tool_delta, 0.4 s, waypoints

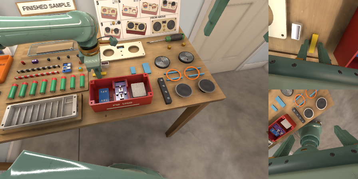R 214 158 237, 0 100 0, 99 0 -17, 110. L -151 428 350, 0 100 0, 17 0 -98, 26. Base. Camera 447, 0 85 53, 100 0 0

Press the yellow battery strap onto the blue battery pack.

R500500500 L500500500500500501474
